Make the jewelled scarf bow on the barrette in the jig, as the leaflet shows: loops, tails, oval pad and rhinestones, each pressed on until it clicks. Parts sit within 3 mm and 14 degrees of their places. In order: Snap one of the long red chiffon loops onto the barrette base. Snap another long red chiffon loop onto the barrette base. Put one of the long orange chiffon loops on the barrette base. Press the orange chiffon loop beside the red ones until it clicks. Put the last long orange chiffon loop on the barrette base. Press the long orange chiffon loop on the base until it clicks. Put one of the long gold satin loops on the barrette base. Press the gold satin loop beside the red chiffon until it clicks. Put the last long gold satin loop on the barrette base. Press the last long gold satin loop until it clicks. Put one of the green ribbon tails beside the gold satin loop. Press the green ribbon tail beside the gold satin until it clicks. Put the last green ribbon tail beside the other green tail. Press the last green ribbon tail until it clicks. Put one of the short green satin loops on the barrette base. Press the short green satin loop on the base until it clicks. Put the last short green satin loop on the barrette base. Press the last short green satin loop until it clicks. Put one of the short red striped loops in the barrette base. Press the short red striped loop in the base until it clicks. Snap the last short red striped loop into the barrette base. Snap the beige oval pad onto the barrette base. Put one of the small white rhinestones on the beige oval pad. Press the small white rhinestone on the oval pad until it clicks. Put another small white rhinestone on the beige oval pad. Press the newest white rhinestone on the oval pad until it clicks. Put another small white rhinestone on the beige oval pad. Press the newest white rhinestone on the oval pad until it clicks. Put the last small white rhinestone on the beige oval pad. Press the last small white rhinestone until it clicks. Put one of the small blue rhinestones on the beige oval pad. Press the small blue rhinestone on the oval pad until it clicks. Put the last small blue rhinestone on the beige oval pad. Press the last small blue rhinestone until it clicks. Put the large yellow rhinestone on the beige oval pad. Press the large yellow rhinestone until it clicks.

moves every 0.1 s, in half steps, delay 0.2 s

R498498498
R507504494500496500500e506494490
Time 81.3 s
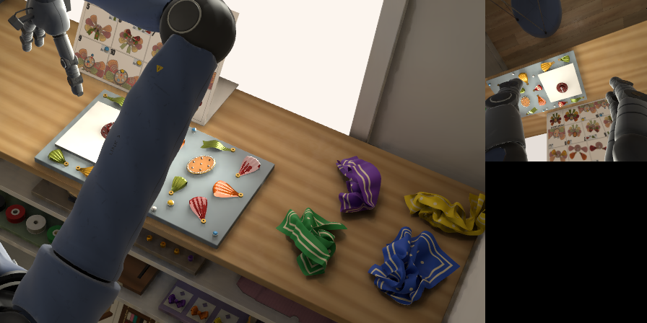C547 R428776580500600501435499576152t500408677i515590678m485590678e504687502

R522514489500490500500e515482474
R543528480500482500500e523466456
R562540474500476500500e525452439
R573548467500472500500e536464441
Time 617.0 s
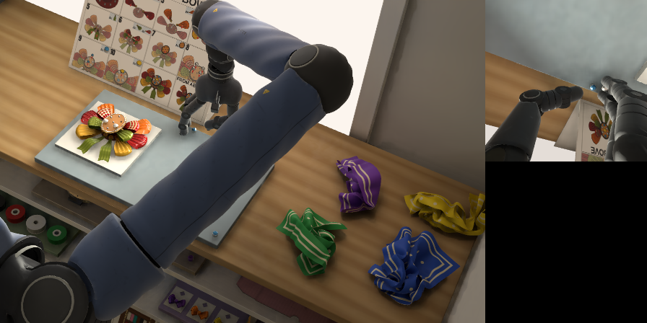C547 R517840603499600500401499516035t500516658i515573681m485573681e555712508

R498488500i500507496m500507496
R498488498i500508496m500507496
R497490497m500506496
Ri500503499m500504496
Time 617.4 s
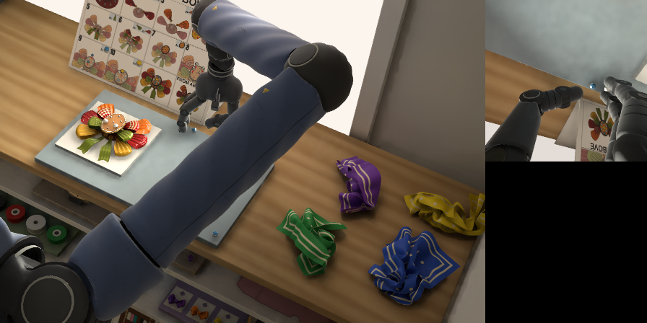C547 R517838603499600500401499515042t500516658i515581676m485580678e554711508

R496496499
hold
hold
hold
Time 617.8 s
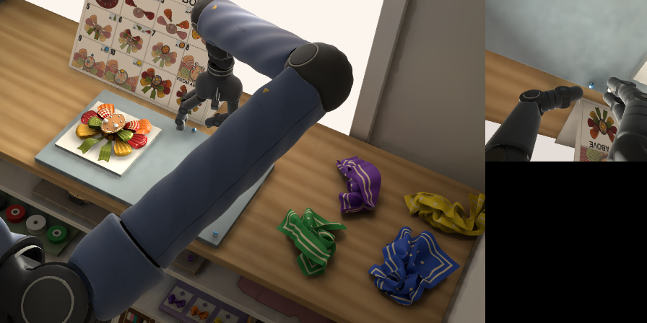C547 R517838603499600500401499515045t500516658i515584675m485584674e554711507

hold
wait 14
R498500500
R498504500
R498506498
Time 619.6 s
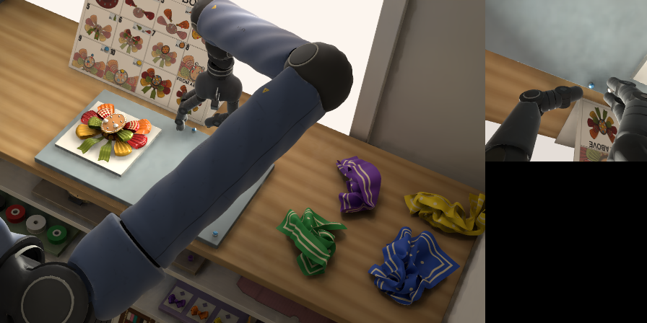C547 R517838603499600500401499515045t500516658i515584675m485584674e554711508

R498506498
R498506498
R498504498
R498502498
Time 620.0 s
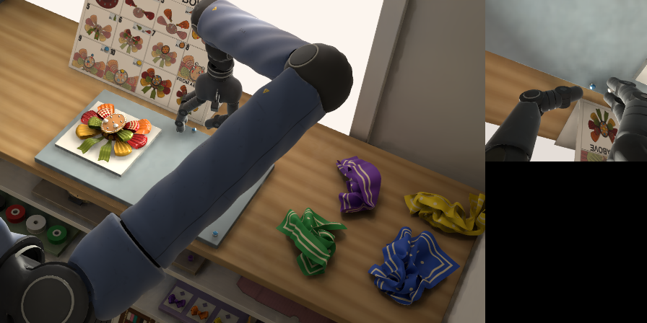C547 R517840603499600500401499515045t500516658i515584675m485584674e555713508

hold
hold
hold
hold
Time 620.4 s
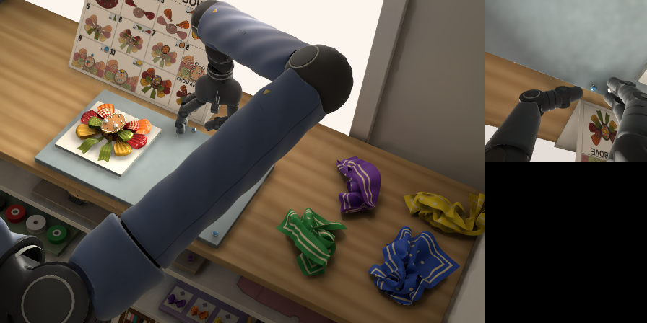C547 R517841603499600500401499515045t500516658i515584675m485584674e555713508

Ri500493505m500494505
hold
Rm500494505
Ri500494504m500493504
Ri500499502m500494504
Ri500504500m500498503
